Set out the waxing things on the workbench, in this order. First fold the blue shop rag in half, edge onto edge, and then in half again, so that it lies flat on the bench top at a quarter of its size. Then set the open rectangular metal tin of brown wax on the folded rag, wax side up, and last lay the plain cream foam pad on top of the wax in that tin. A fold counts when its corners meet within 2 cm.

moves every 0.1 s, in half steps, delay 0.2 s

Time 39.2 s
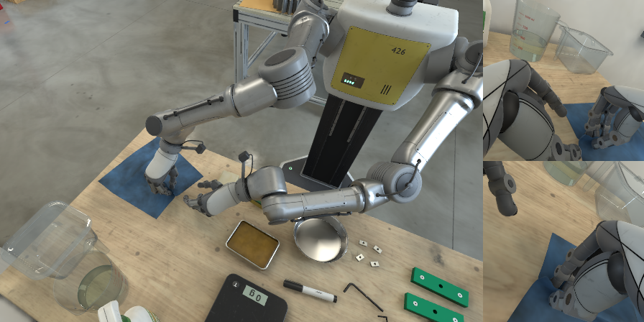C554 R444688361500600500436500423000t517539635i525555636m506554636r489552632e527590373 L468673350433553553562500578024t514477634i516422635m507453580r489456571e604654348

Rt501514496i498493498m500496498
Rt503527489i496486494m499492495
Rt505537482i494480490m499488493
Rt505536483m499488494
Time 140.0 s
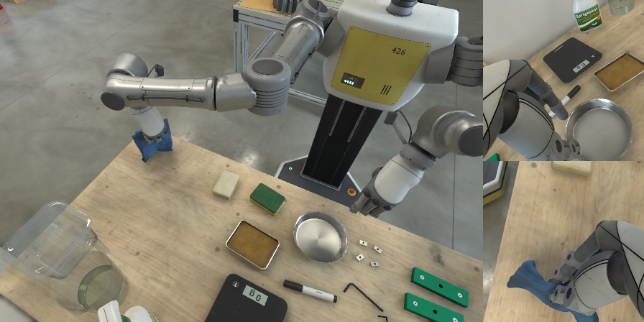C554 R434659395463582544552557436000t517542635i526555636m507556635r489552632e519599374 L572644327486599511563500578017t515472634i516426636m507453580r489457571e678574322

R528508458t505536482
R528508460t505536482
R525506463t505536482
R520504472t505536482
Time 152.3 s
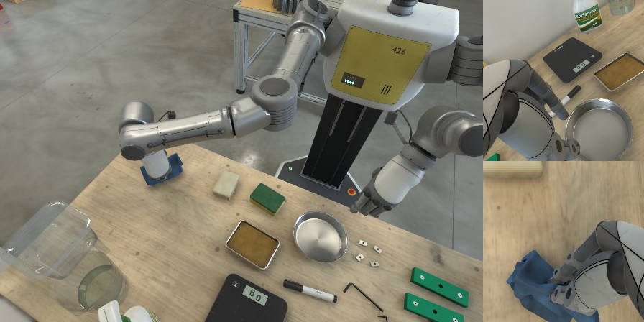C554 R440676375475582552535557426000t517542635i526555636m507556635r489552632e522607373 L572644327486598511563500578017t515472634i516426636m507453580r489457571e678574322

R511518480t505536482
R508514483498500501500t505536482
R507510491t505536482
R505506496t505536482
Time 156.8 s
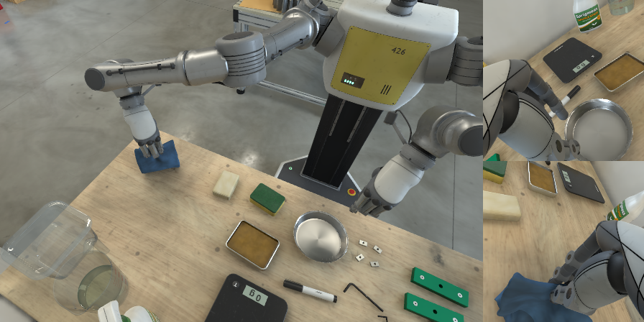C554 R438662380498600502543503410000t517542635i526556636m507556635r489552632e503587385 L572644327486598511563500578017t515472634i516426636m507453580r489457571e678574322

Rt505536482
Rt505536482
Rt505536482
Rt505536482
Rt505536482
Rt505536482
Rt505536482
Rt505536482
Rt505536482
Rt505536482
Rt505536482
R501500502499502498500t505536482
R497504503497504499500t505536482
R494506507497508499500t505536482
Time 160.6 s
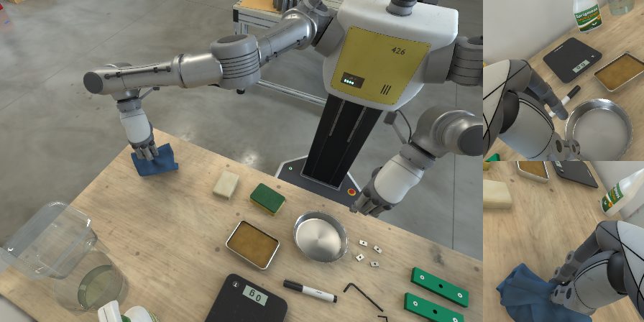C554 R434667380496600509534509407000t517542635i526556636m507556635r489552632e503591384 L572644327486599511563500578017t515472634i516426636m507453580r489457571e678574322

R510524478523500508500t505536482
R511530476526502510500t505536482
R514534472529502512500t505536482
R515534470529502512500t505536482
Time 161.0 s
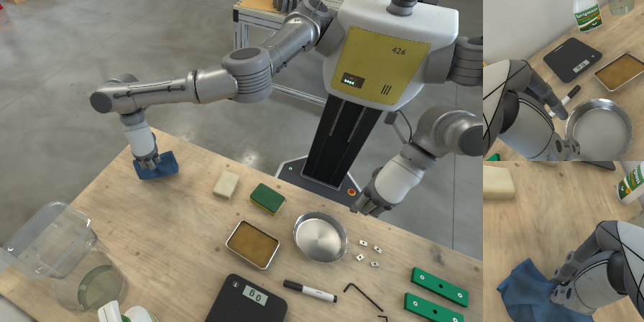C554 R435672376491597523533525409000t517542635i526556636m507556635r489552632e510597379 L572644327486599510563500578017t515472634i516426636m507453580r489457571e678574322

R514534472529500512500t505536482
R511530476526500510500t505536482
R511526480524502509500t505536482
R507518486517502508500t505536482
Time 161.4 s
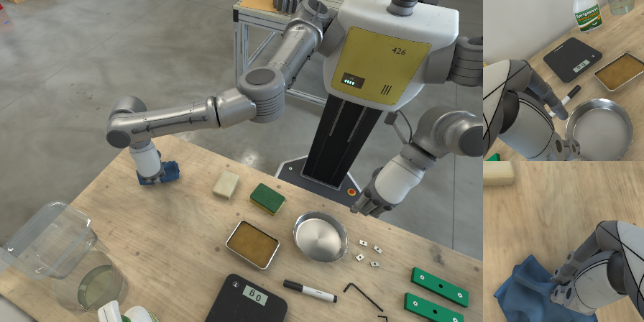C554 R437679370484589543530546417000t517542635i526556636m507556635r489552632e517608375 L572644327486598511563500578017t515472634i516426636m507453580r489457571e678574322

R507512491511500504500t505536482
R503506497505500502500t505536482
Rt505536482
Rt505536482
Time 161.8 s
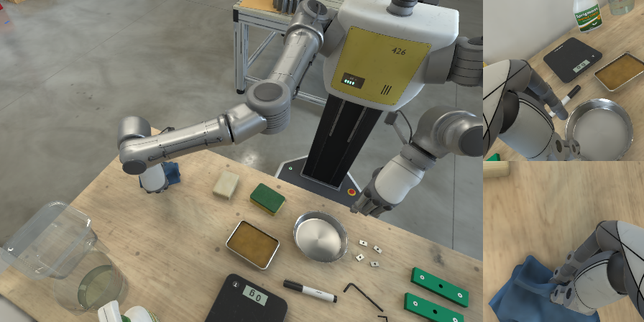C554 R439682367481582553527557422000t517542635i526556636m507556635r489552632e519613374 L572644327486598511563500578017t515472634i516426636m507453580r489457571e678574322

Rt505536482
Rt505536482
R501492506495500498500t505536482
R497484512488500497500t505536482
R495474519481502495500t505536482e483464505
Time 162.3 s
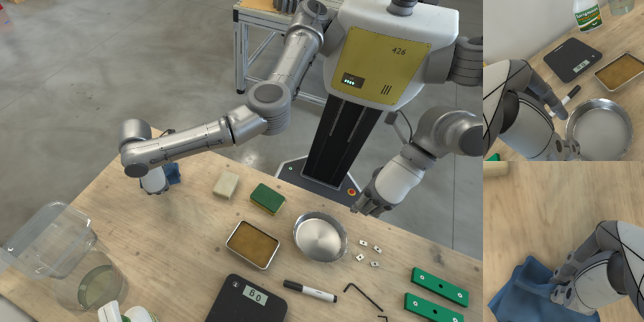C554 R439682367481583553527556422000t517542635i526556636m507556635r489552632e519612374 L572644327486598511563500578017t515472634i516426636m507453580r489457571e678574322

R495470524475504493500t505536482
R494464527470504491500t505536482
R493462529467502490500t505536482
R491464530467502488500t505536482
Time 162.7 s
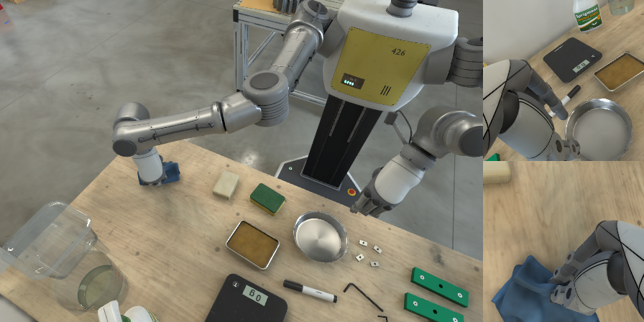C554 R437677371485591538527540413000t517542635i526556636m507556635r489552632e516603376 L572644327486598511563500578017t515472634i516426636m507453580r489457571e678574323

R491464530467504488500t505536482
R491462530467504488500t505536482
R494464531468504487500t505536482
R496464526475502491500t505536482
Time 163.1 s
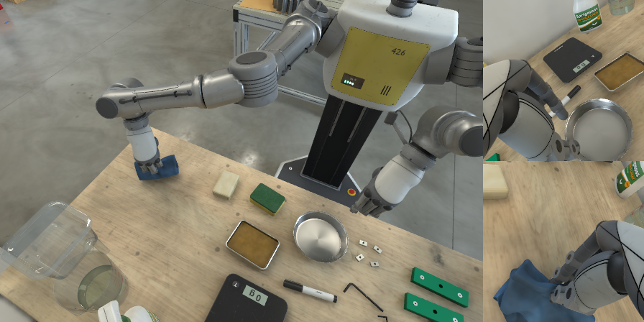C554 R436670376494599515528516405000t517542635i526556636m507556635r489552632e508593381 L572644327486598511563500578017t515472634i516426636m507453580r489457571e678574323

R497468519482502494500t505536482e473472523
R498472512489500496500t505536482e483480516
R499480509t505536482e489486511
R499490509499502498500t505536482e495500504
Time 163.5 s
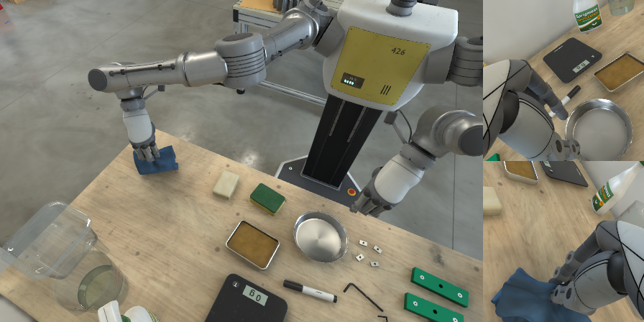C554 R435663379498600500527501404000t517542635i526556636m507556635r489552632e502586386 L572644327486598511563500578017t515472634i516426636m507453580r489457571e678574322

R499496509t505536482e494504502
R498504512500502500500t505536482
R496508515500502500500t505536482
R498506512t505536482
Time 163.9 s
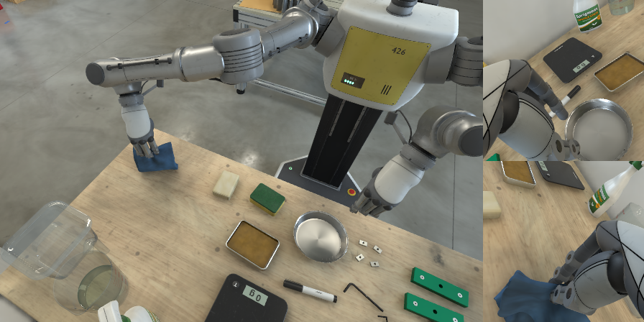C554 R434663381499600500527500404000t517542635i526556636m507556635r489552632e501585386 L572644327486598511563500578017t515472634i516426636m507453580r489457571e678574322

R501502506t505536482
Rt505536482
Rt505536482
Rt505536482
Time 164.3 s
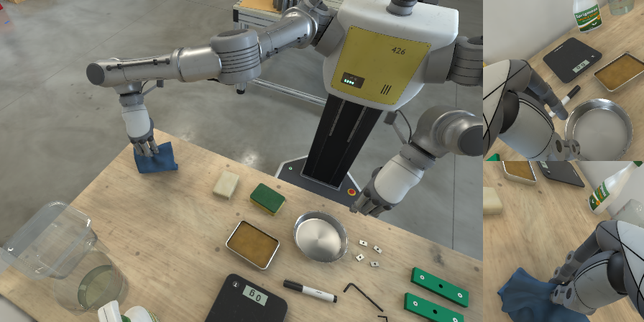C554 R434664382499600500526500403000t517542635i526556636m507556635r489552632e500586387 L572644327486599511563500578017t515472634i516426636m507453580r489457571e678574322

Rt505536482
Rt505536482
Rt505536482
Rt505536482
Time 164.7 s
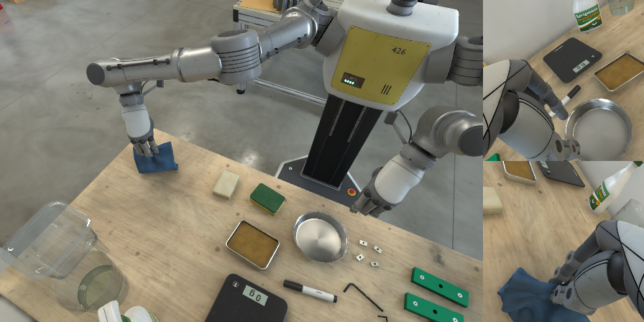C554 R434664382499600500526500403000t517542635i526556636m507556635r489552632e500586387 L572644327486599511563500578017t515472634i516426636m507453580r489457571e678574322

R499496503t505536482
R494494502t505536482
R490494502t505536482
R488498503t505536482
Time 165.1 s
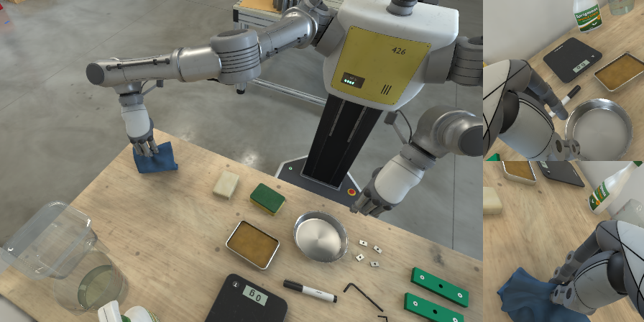C554 R433664382499600500526500403000t517542635i526556636m507556635r489552632e499586387 L572644327486598511563500578017t515472634i516426636m507453580r489457571e678574322

R493504503t505536482
R499508503t505536482
R503510501t505536482
R503510501t505536482
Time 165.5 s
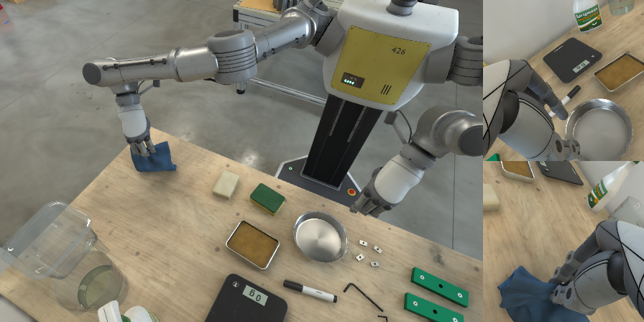C554 R431665382499600500526500403000t517542635i526556636m507556635r489552632e498588388 L572644327486599511563500578017t515472634i516426636m507453580r489457571e678574322

R503506501t505536482
Rt505536482
Rt505536482
Rt505536482
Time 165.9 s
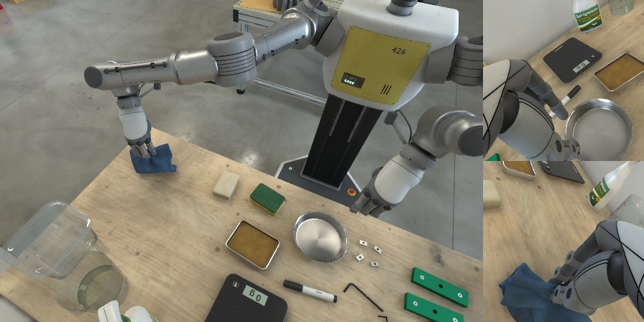C554 R431666382499600500526500403000t517542635i526556636m507556635r489552632e498589388 L572644327486599511563500578017t515472634i516426636m507453580r489457571e678574322

Rt505536482
R502500495503504501500t505536482
R503504488508508503500t505536482
R506510478513512505500t505536482
R507514471518514506500t505536482
R506518469524512505500t505536482
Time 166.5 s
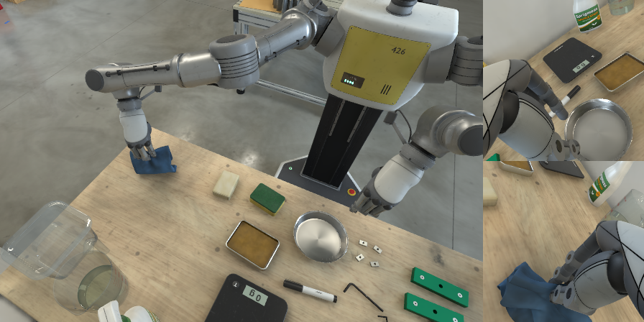C554 R431668380498600505521506402000t517542635i526556636m507556635r489552632e501590385 L572644327486599510563500578017t515472634i516426636m507453580r489457571e678574322

R505520472530508504500t505536482
R505524476535506505500t505536482
R505524476535506507500t505536482
R503524477535504507500t505536482e518550486
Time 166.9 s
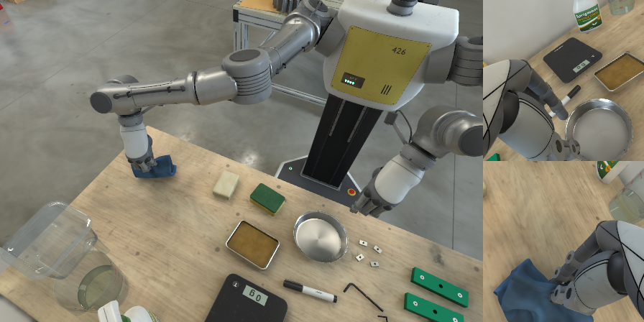C554 R432672375496596526514526405000t517542635i526556636m507556635r489552632e508598380 L572644327486599511563500578017t515472634i516426636m507453580r489457571e678574322

R505526476535504505500t505536482e509546492
R503528477535506505500t505536482
R503526477535504505500t505536482
R502522480530504504500t505536482
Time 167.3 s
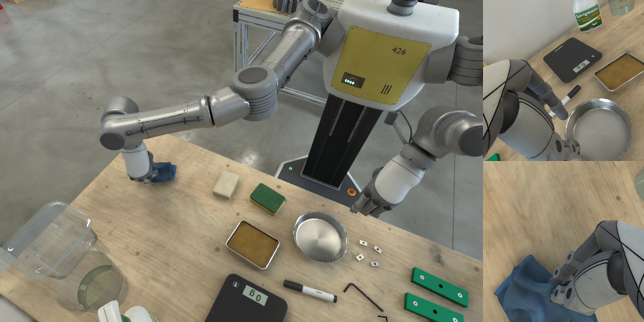C554 R432677371495588547510548413000t517542635i526556636m507556635r489552632e511604378 L572644327486598511563500578017t515472634i516426636m507453580r489457571e678574322

R504520483526504504500t505536482
R504516489519502505500t505536482
R504510494512500503500t505536482
R503504497507500501500t505536482
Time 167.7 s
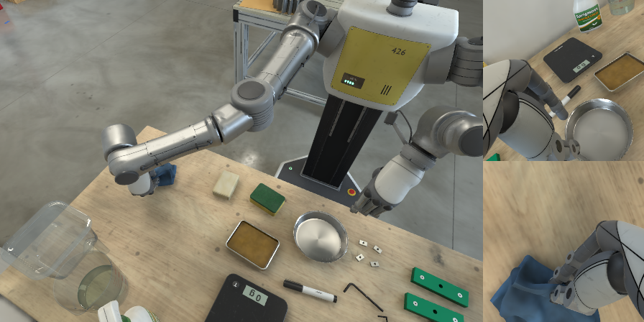C554 R433682367494574567505567426000t517542635i526556636m507556635r489552632e509616379 L572644327486598511563500578017t515472634i516426636m507453580r489457571e678574322

Rt505536482
Rt505536482
Rt505536482
Rt505536482
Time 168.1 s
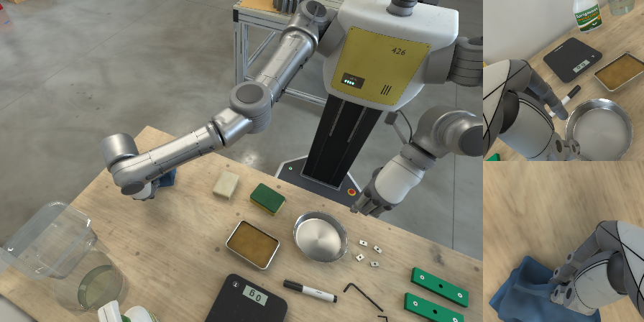C554 R433683366494572569505569428000t517542635i526556636m507556635r489552632e509617380 L572644327486598511563500578017t515472634i516426636m507453580r489457571e678574322

R503500501t505536482
R502502499502500499500t505536482
R501506497504500500500t505536482
R502508495505500502500t505536482
R502508495505500502500t505536482
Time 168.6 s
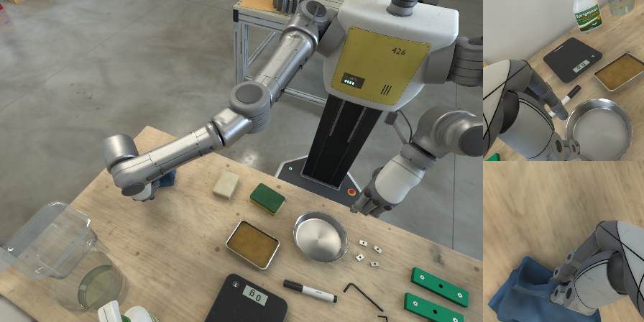C554 R433683366494571570505571429000t517542635i526556636m507556635r489552632e508618381 L572644327486598511563500578017t515472634i516426636m507453580r489457571e678574322

R502508495504500500500t505536482
R503506497504500498500t505536482
R504504498504500498500t505536482
Rt505536482
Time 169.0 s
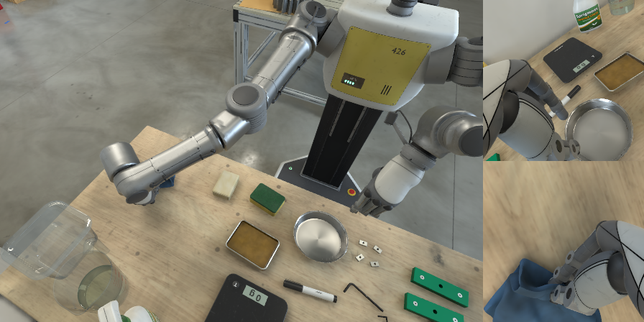C554 R433685364494568573505573432000t517542635i526556636m507556635r489552632e505620382 L572644327486598511563500578017t515472634i516426636m507453580r489457571e678574322

Rt505536482
Rt505536482
Rt505536482
Rt505536482
Rt505536482
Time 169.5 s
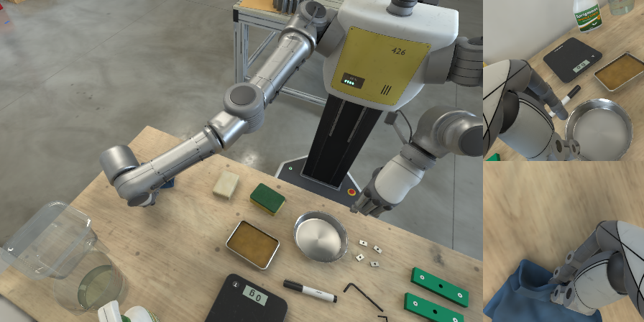C554 R433686364494567574505574433000t517542635i525556636m507556635r489552632e505621383 L572644327486598511563500578017t515472634i516426636m507453580r489457571e678574322

Rt505536482
Rt505536482
Rt505536482
Rt505536482
Rt504534483i495480491m499489495
Rt502522490i497489495m499496497r500505500
Rt500504497i499503499m500505499r500511500
Rt499493499i500508499m500511500r500514500
Rt498491500i500511499m500511500
Rt498490501i500509499m500508501
Rt499496501i500504500m500507502r500502500
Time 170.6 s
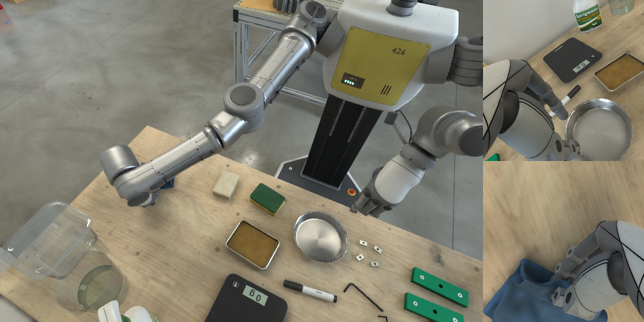C554 R433686364494567574505574433009t516538634i525564635m507563634r489565631e505621383 L572644327486598511563500578017t515472634i516426636m507453580r489457571e678574322

hold
R502502499t500501500i500499500m500507502
R503500497
R502496495m500508503
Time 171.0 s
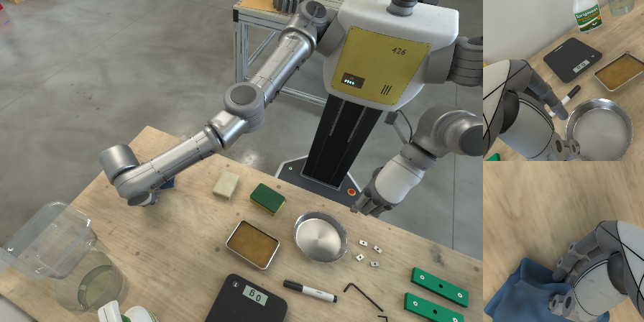C554 R433685364494567574505574433016t516534635i525568635m506564634r489567631e504621383 L572644327486598511563500578017t515472634i516426636m507453580r489457571e678574322

R503492492498500501500i500499501
R504488489494500501500
R504482485491500499500
R506474482489500500500t500498500i500503500m500503500r500503500
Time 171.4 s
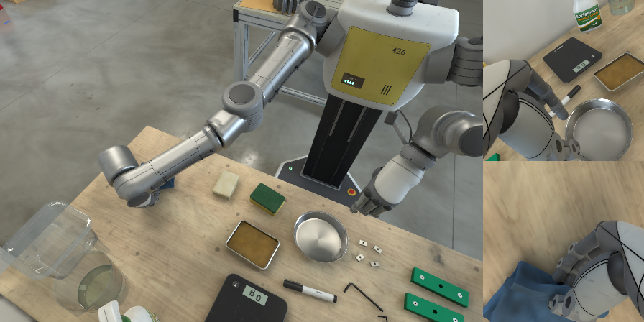C554 R433684361494569572504573431018t516534634i525567636m506570636r489567631e504619383 L572644327486598511563500578017t515472634i516426636m507453580r489457571e678574322

R504470485487500499500t499494500i500506500m500502499r500506500
R504466485480500500500t499494500i500507500r500506500
R503466486478500499500m500501499r500504500
R503466488478498499500
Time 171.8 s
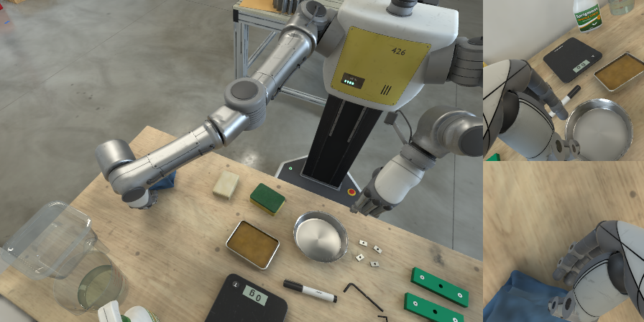C554 R433679357494576565505565424027t515529634i525572636m506573636r489572631e506614381 L572644327486598511563500578017t515472634i516426636m507453580r489457571e678574322

R502470490480498498500
R503476492482500499500
R502482495487500499500
R501488497493500499500
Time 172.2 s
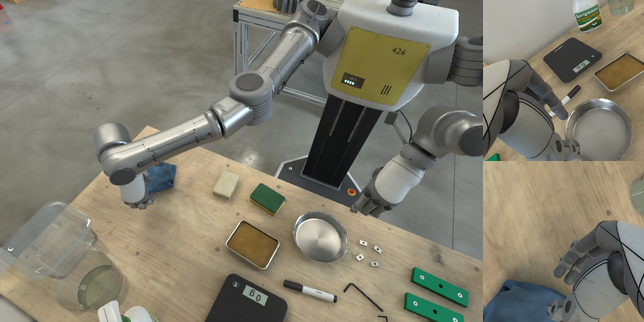C554 R433674354494585553506553415030t515528634i525574636m506574635r489574632e509608379 L572644327486598511563500578017t515472634i516426636m507453580r489457571e678574322

R503494501497500499500
hold
hold
R507494512497502499500e503492497
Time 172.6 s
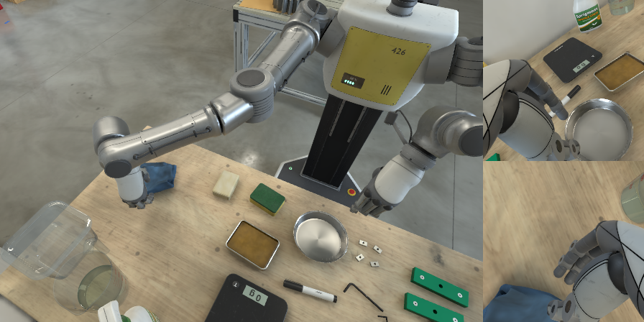C554 R434672353495587550507550414030t515528634i525574636m506574635r489574632e509607379 L572644327486598511563500578017t515472634i516426636m507453580r489457571e678574322

R514490522494502501500e516480491
R520486533491502499500e525478487
R525484539491502499500
R528482545488504498500
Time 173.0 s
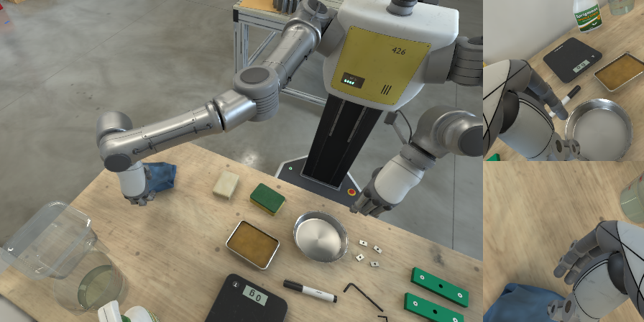C554 R436671356496589546506546412030t515528634i525574636m506574635r489574632e514603377 L572644327486598511563500578017t515472634i516426636m507453580r489457571e678574322

R529484546488504498500
R524496542491502499500
R519506529493502499500
R511512515
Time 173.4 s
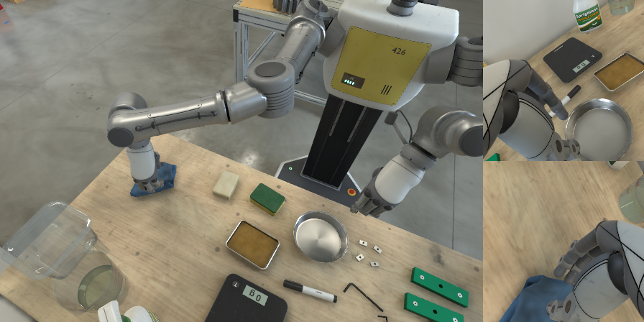C554 R441669365496592539504539408030t515528634i525574636m506574635r489574632e521598374 L572644327486598511563500578017t515472634i516426636m507453580r489457571e678574322

R503514507
R501518502
R500520500
R502522499
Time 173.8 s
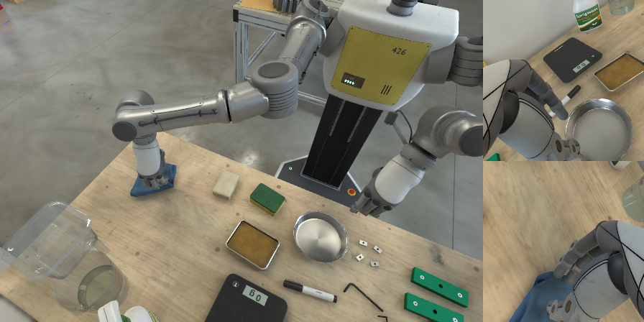C554 R442672367497593537503537407030t515528634i525574636m506574635r489574632e521598374 L572644327486598511563500578017t515472634i516426636m507453580r489457571e678574322

R502522499
R500522500e493510503
R498522501
R497520503
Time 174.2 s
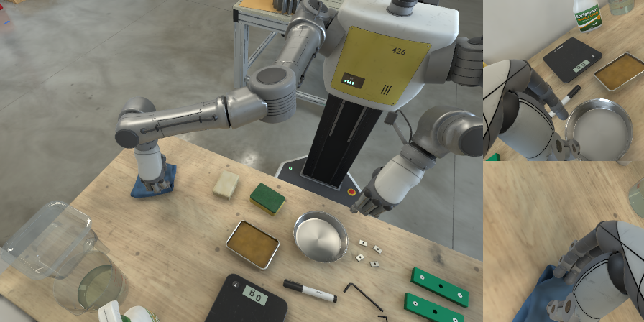C554 R442677366498593537503538407030t515528634i525574636m506574635r489574632e520602374 L572644327486598511563500578017t515472634i516426636m507453580r489457571e678574322

R499520507
R500518511
R500514511
R501506508
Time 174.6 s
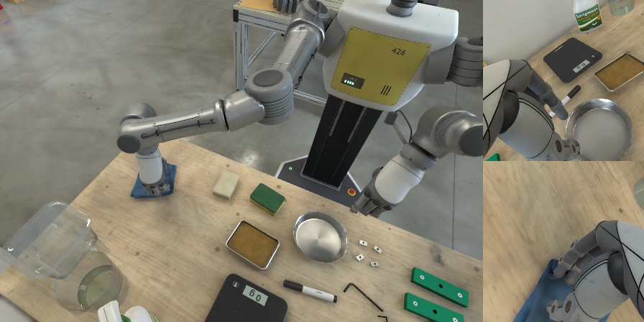C554 R442682367498593537503538407030t515528634i525574636m506574635r489574632e519604374 L572644327486598511563500578017t515472634i516426636m507453580r489457571e678574322

R502502504
hold
R501498502
hold
hold
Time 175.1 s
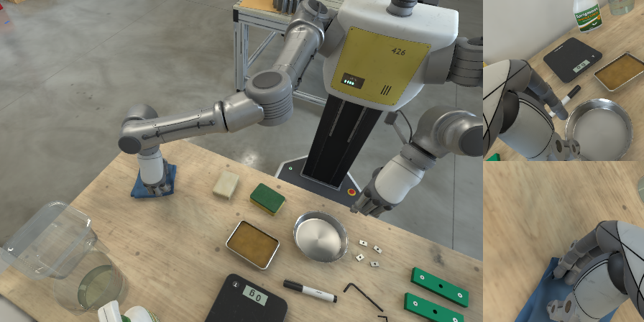C554 R442683368498593537503537407030t515528634i525574636m506574635r489574632e519605374 L572644327486598511563500578017t515472634i516426636m507453580r489457571e678574322

hold
hold
R499498503
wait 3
R503498507
R505498511
R503498512
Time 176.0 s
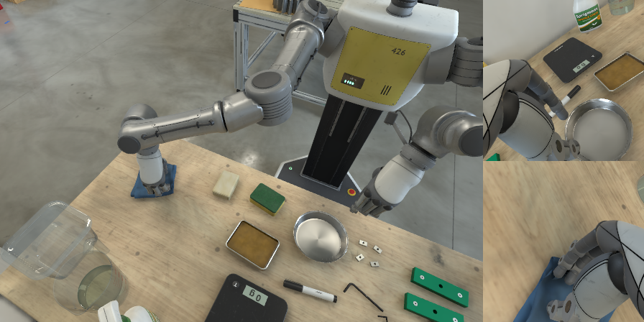C554 R441683368498593537503537407030t515528634i525574636m506574635r489574632e519605374 L572644327486598511563500578017t515472634i516426636m507453580r489457571e678574322

R501498513500498500500
R502498514
R501498513
R501496508
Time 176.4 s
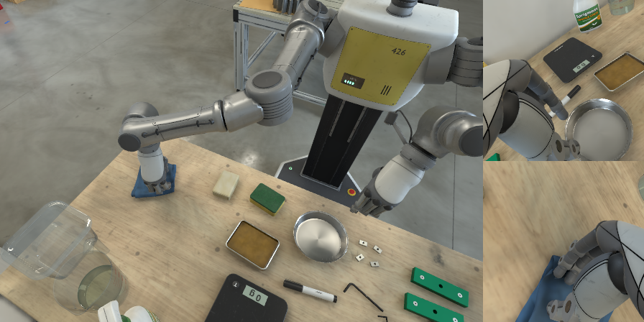C554 R442683370497593537504537407030t515528634i525574636m506574635r489574632e519604374 L572644327486598511563500578017t515472634i516426636m507453580r489457571e678574322

hold
hold
hold
R499478503
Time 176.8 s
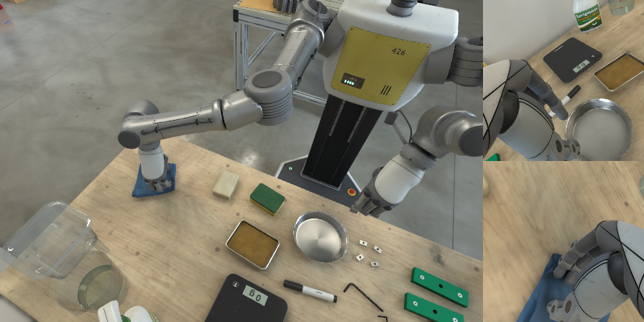C554 R442683371497593537504537407030t515528634i525574636m506574635r489574632e519604374 L572644327486598511563500578017t515472634i516426636m507453580r489457571e678574322

R497458503498502501500
R496454506492508501500
R495462509487514499500
R491470510480520500500e484466509
